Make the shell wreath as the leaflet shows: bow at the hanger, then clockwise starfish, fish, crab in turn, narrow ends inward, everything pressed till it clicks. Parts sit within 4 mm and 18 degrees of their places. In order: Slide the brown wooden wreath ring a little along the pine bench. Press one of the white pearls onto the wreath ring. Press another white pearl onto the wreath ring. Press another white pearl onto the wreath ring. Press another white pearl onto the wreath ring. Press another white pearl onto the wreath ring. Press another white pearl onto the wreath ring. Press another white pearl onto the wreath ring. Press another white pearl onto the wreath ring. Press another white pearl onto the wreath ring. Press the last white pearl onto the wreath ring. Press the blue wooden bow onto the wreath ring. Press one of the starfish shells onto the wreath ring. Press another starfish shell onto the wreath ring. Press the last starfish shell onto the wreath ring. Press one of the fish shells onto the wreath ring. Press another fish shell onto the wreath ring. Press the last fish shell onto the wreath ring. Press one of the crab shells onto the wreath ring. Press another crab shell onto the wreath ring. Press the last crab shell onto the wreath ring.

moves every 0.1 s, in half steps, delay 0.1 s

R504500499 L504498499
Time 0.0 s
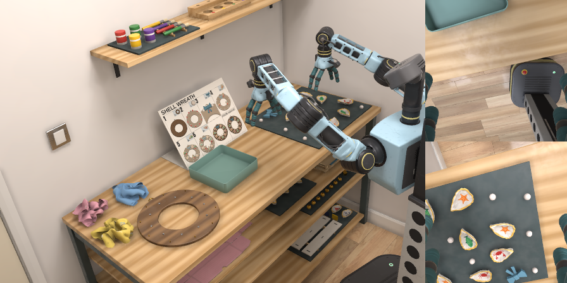C532 R608739742503600500414503449112t519434631i519566631m481566631r481434631e664716705 L531731662498600504586500551112t519566631i519434631m481434631r481566631e560695593

R504498499 L503496500
R506490497e499492499 L503488500e498490504
R506480497e501482501 L501478499e498480504
R506468497e503468503 L504466499e500466503
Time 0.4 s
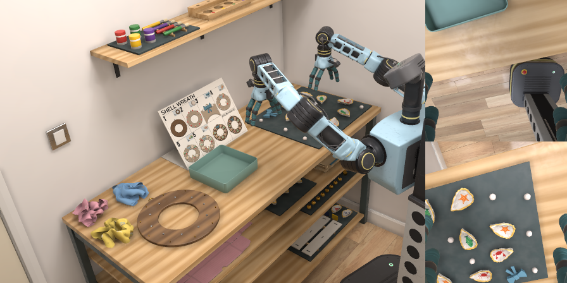C532 R607738742503600500414503449112t519434631i519566631m481566631r481434631e664716705 L531730663498600504586500551112t519566631i519434631m481434631r481566631e560694594

R504458499e499458499 L504456499e500458503
R503446497e492448491 L504446499e501450504
R503436497e481442479 L503436497e501444507
R504432496e477440475 L503432497e502442509
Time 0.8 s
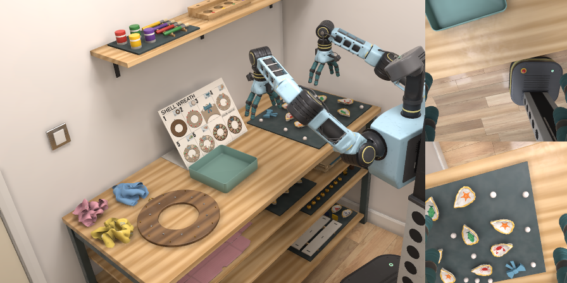C532 R607729743503600500414503449112t519434631i519566631m481566631r481434631e663707704 L531721663498600504586500551112t519566631i519434631m481434631r481566631e560685594

R506438497e485442484 L504436499e501444507
R506444497e495446494 L504442499e500446506
R504448499e499448499 L503446500e498448504
R504446499e499448499 L503444500e498446504
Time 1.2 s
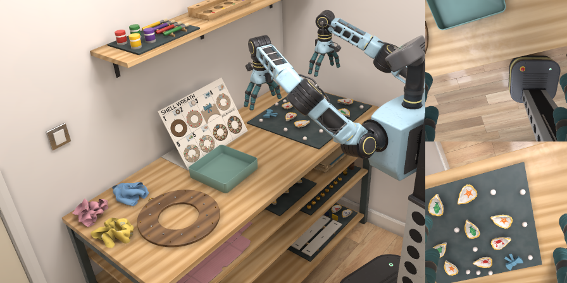C532 R608719742503600500414503449112t519434631i519566631m481566631r481434631e662697702 L531711662498600504586500551112t519566631i519434631m481434631r481566631e560676594

R504446499e499446499 L503444500e498446504
R506444497e497446497 L504442499e501444504
R506446497e500448500 L504446499e500446503
R506446497e499448499 L504444499e501446504
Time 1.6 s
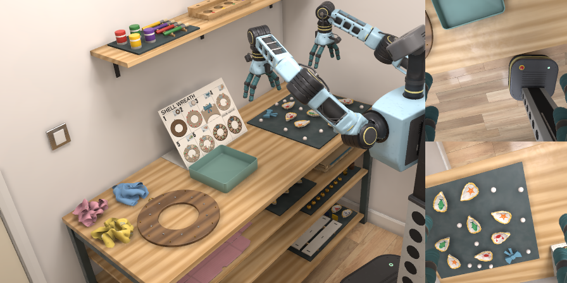C532 R607711743503600500414503449112t519434631i519566631m481566631r481434631e662690702 L531703663498600504586500551112t519566631i519434631m481434631r481566631e560669594

R506448497e501450504 L504446499e498448504
R506446497e500448500 L504444499e498446504
R506446497e499448499 L504444499e498446504
R506446497e497446497 L503444497e500446506
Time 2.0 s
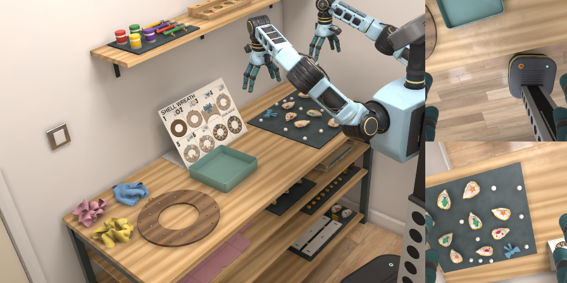C532 R607700743503600500414503449112t519434631i519566631m481566631r481434631e662678702 L531692663498600504586500551112t519566631i519434631m481434631r481566631e560657594

R506446497e497448497 L503444497e500446506
R506444497e495446494 L504444499e500446506
R506444497e496446496 L504442499e500446506
R506446497e499448499 L503444500e500446506
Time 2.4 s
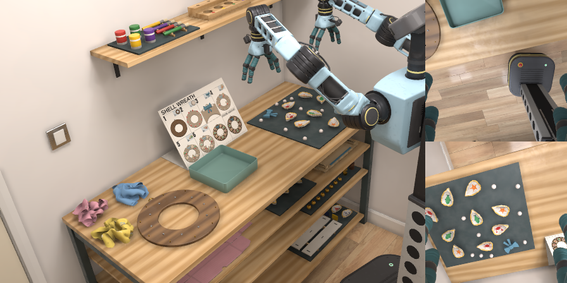C532 R607691743503600500414503449112t519434631i519566631m481566631r481434631e661669702 L531683662498600504586500551112t519566631i519434631m481434631r481566631e560648594

R504448496e499448501 L503446500e500446506
R504448496e500448503 L504446499e498446504
R506450497e505448509 L504448499e497446503
R506454497e515452519 L504452499e497448500
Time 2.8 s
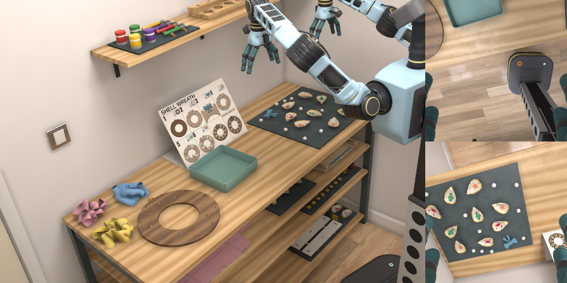C532 R607682742503600500414503449112t519434631i519566631m481566631r481434631e662660703 L531674662498600504586500551112t519566631i519434631m481434631r481566631e560638594

R506464497e516460521 L504462499e497454500
R506474497e509472513 L504472499e500470503
hold
hold
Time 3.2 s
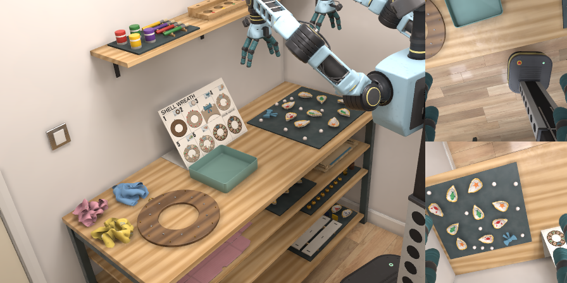C532 R607677743503600500414503449112t519434631i519566631m481566631r481434631e664654705 L531669662498600504586500551112t519566631i519434631m481434631r481566631e560633593

hold
hold
hold
hold
R506500497500498503500
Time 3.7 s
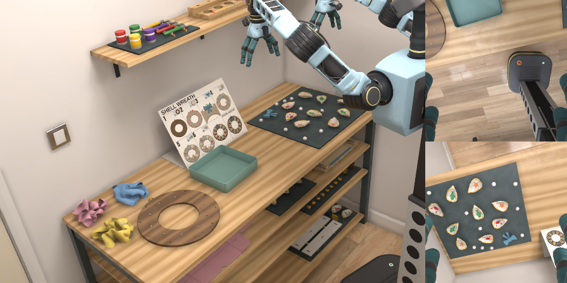C532 R607677742503600500414503449112t519434631i519566631m481566631r481434631e664654705 L531669662498600504586500551112t519566631i519434631m481434631r481566631e560632593

R494506497500492506500
R473516494498480515500
R445530490496466528500
R417540483495452542500
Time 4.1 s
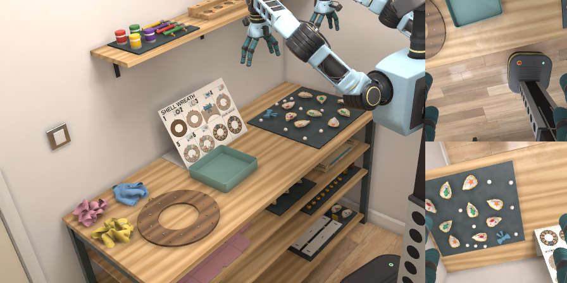C532 R603679742496600499419496441112t519434631i519566631m481566631r481434631e665655707 L531669662498600504586500551112t519566631i519434631m481434631r481566631e560632593

R394544472494440556500e506534524
R373542456494430570500e510540526
R359532439494426586500e514548530
R355516426497428600500e519558536
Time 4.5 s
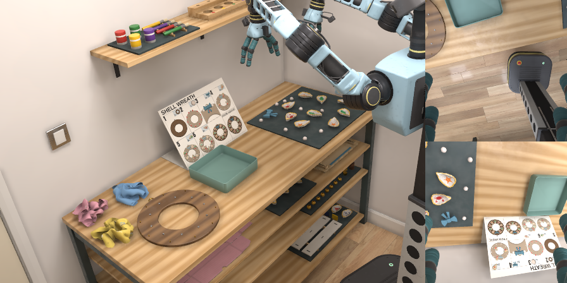C532 R581688736463592487454470417112t519434631i519566631m481566631r481434631e666662711 L531669663498600504586500551112t519566631i519434631m481434631r481566631e560632593

R359494420496438612500e524568538
R375472422497452622500e533574540
R397454434497472624500e538580539
R423444459497496622500e542584535
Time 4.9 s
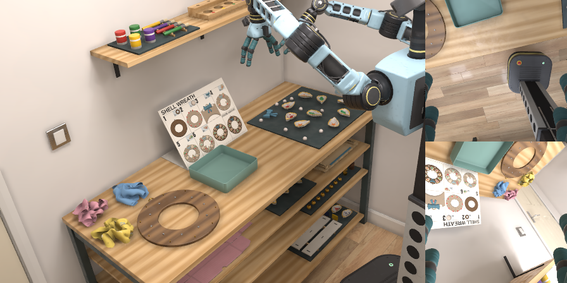C532 R557686724426559469503456410112t519434631i519566631m481566631r481434631e668670715 L531669662498600504586500551112t519566631i519434631m481434631r481566631e560632593

R451446491496520609500e541586530
R476460524495540593500e541590522
R502486552494558573500e540590518
R519518572492568551500
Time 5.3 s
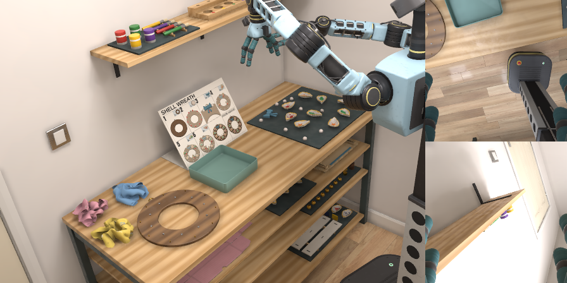C532 R547676724402501482516463409112t519434631i519566631m481566631r481434631e676686721 L531669662498600504586500551112t519566631i519434631m481434631r481566631e560632593

R534550580492574526500e538580506
R546574577493572507500e535568503
R553594568492566488500e533562500
R556600552491556478500e530554497
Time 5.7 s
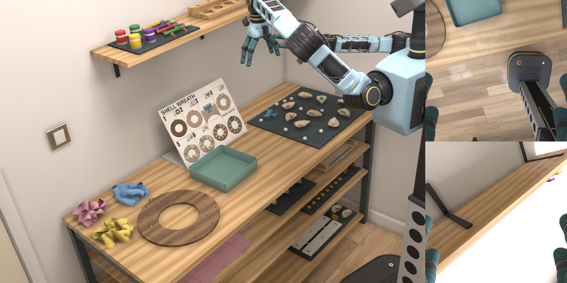C532 R553687739403491523482459410112t519434631i519566631m481566631r481434631e683697722 L531669662498600504586500551112t519566631i519434631m481434631r481566631e560632593

R553594538493544474500e524542497
R546580523494534476500e519530497
R535560514497524479500e511520498
R522536507
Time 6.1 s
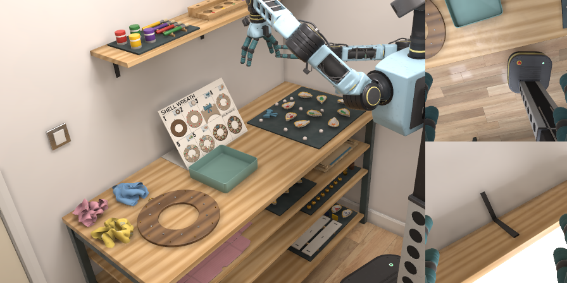C532 R561701744410506544458460418112t519434631i519566631m481566631r481434631e687703722 L531669662498600504586500551112t519566631i519434631m481434631r481566631e560632593

R511516503499506493500
hold
R504500499
hold
hold
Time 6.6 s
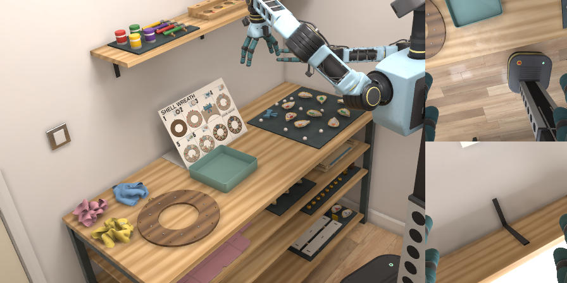C532 R563703745412509546454462420112t519434631i519566631m481566631r481434631e688704722 L531669662498600504586500551112t519566631i519434631m481434631r481566631e560632593

hold
hold
R504498499
R507496499
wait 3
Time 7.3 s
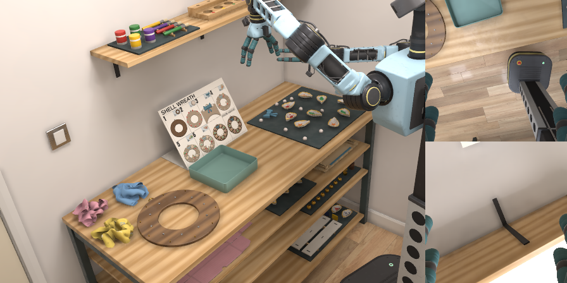C532 R563703745412509546454461420112t519434631i519566631m481566631r481434631e688704722 L531669662498600504586500551112t519566631i519434631m481434631r481566631e560632593

hold
R507508499500502497500
R520530501498508489500e503518494
R540568499494516473500e512536489
R566612492493522450500e521558481
R596654472488518424500e530574473
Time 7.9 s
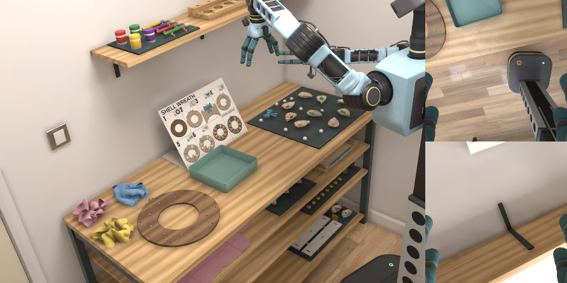C532 R567710745416518551447465423112t519434631i519566631m481566631r481434631e690709721 L531669662498600504586500551112t519566631i519434631m481434631r481566631e560632593

R627688441485506400500e539584465
R658700403479484381500e546588456
R681692366474458373500e551586449
R695662342468434378500e552580444
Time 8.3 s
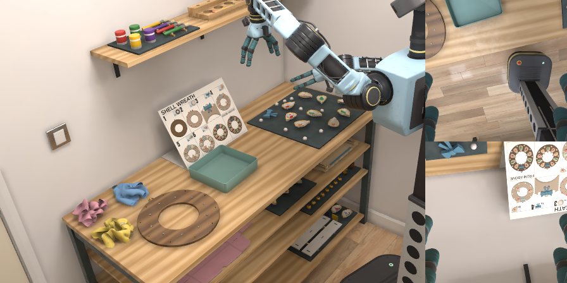C532 R590741734440564548434494425112t519434631i519566631m481566631r481434631e698723714 L531669662498600504586500551112t519566631i519434631m481434631r481566631e560632593

R693622338466418391500e548568446
R673578354465416411500e541554452
R640544386469428433500e527538462
R593522427477450456500e514522474
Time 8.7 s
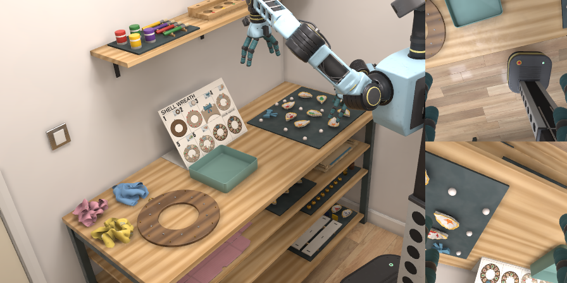C532 R621761709475596515475508404112t519434631i519566631m481566631r481434631e707733706 L531669662498600504586500551112t519566631i519434631m481434631r481566631e560632594

R550510463486472475500e504512486
hold
hold
R503498497499500499500
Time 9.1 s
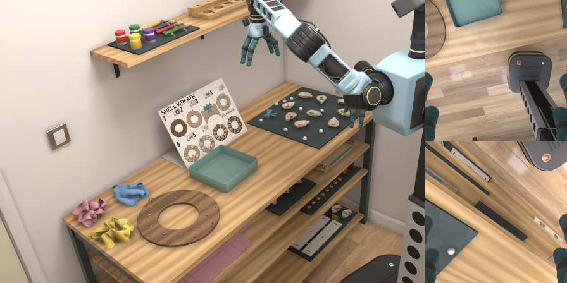C532 R630763702487599504492503400112t519434631i519566631m481566631r481434631e708735704 L531669662498600504586500551112t519566631i519434631m481434631r481566631e560632594

hold
hold
B501501502
B504504508
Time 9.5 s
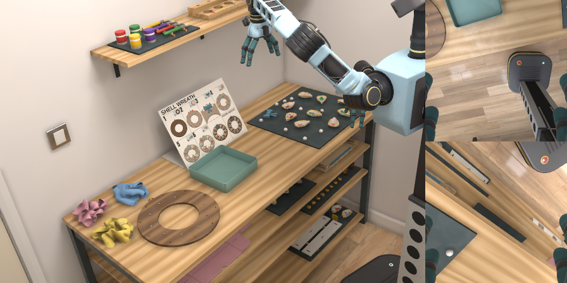C532 R630763702488599503493502400112t519434631i519566631m481566631r481434631e708735704 L531669662498600504586500551112t519566631i519434631m481434631r481566631e560632593

B508509517
B512514527
B516518536
B520522544
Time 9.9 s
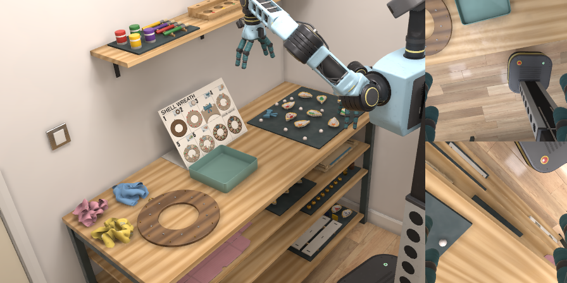C532 R617763700488599502500502400112t519434631i519566631m481566631r481434631e694735708 L522668654498600503582500558112t519566631i519434631m481434631r481566631e555632587

R498500497 B523527552
B526531560
B528534566
B531537572
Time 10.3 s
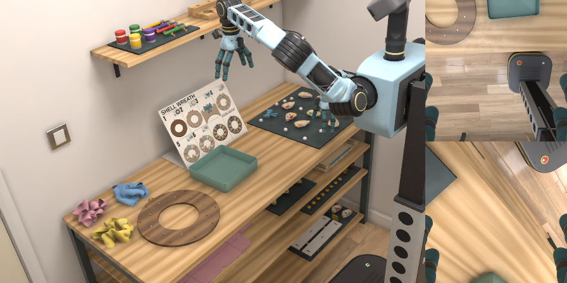C532 R586763693487599500517502401112t519434631i519566631m481566631r481434631e661735713 L501669631497600503571500570112t519566631i519434631m481434631r481566631e544632571

B533540576
B534543580
B535544583
B535545585
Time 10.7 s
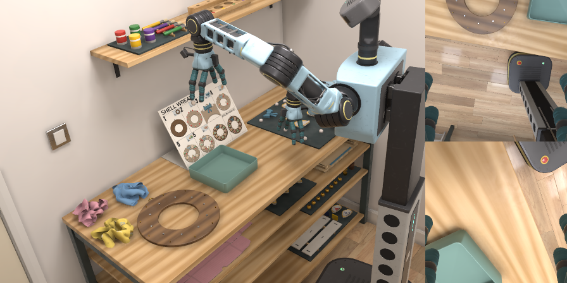C532 R548764674488599497539502408112t519434631i519566631m481566631r481434631e616735711 L478669595497600502553500585112t519566631i519434631m481434631r481566631e535632545

B536545585
B536545584
B535543583
B534542581
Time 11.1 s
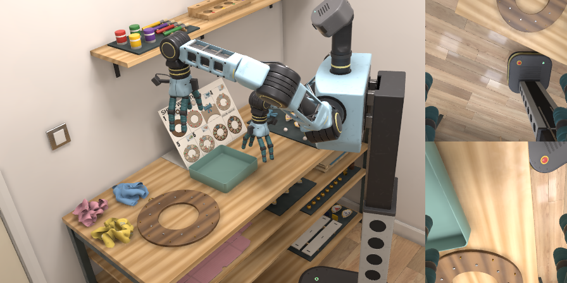C532 R516763649489599495558502418112t519434631i519566631m481566631r481434631e581735702 L466669556496600502533500594112t519566631i519434631m481434631r481566631e532632524

B533540577
B531538572
B528535567
B526531560
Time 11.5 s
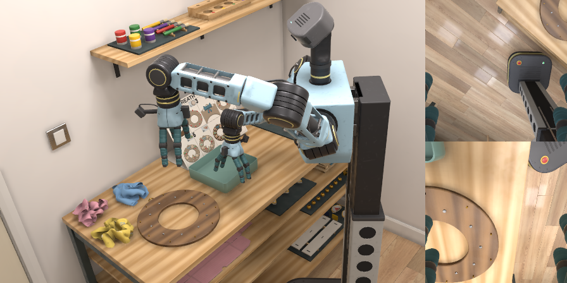C532 R491763617490599493574502433112t519434631i519566631m481566631r481434631e541735683 L462669515496600501512500599112t519566631i519434631m481434631r481566631e534632498

B523527553
B520523545
B516519537
B513514528
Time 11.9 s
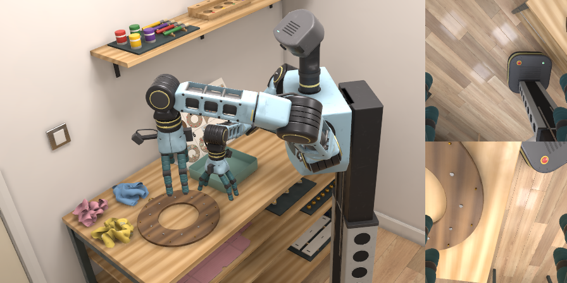C532 R477763590492599491584502446112t519434631i519566631m481566631r481434631e513735661 L465669485496600500496499600112t519566631i519434631m481434631r481566631e539632478

B509509519
B504505509
hold
hold
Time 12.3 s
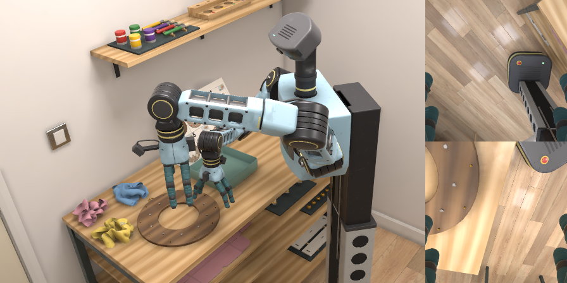C532 R475763584492599491586502449112t519434631i519566631m481566631r481434631e508735656 L466669479496600500492499600112t519566631i519434631m481434631r481566631e541632474

hold
hold
hold
R500502500 L500502500
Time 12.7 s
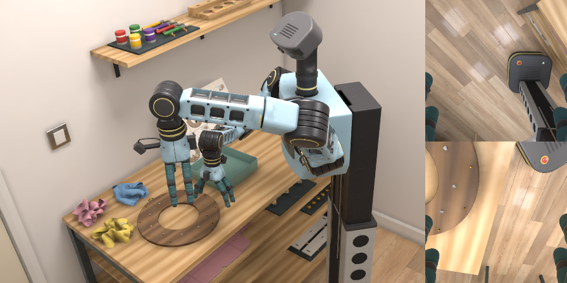C532 R475763585492599491586502449112t519434631i519566631m481566631r481434631e508735655 L466669479496600500492500600112t519566631i519434631m481434631r481566631e541632474

R502512501e500514500 L503512503e497514501
R503530503e500530500 L505528504e497532501
R503548503e500546500 L505546504e497548501
R501556503e500554500 L503554503e498554499
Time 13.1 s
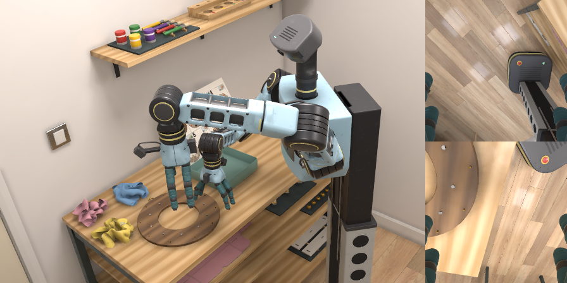C532 R475767585492599491586502449112t519434631i519566631m481566631r481434631e508737656 L466672479496600500492500600112t519566631i519434631m481434631r481566631e541634474

R502556501e500554500 L502554501e497554501
R502544501e498548499 L502544501e497548503
Re498532499 Le497530503
hold
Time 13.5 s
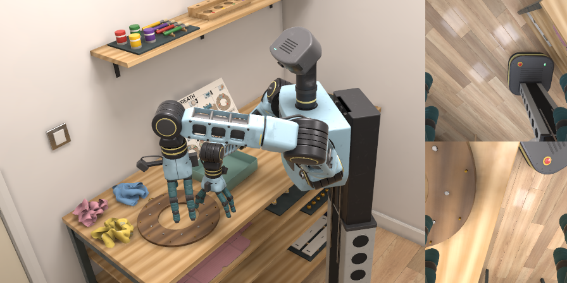C532 R475776585492599491586502449112t519434631i519566631m481566631r481434631e508747656 L466681479496600500492500600112t519566631i519434631m481434631r481566631e541644474

hold
hold
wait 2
E493502
E473506
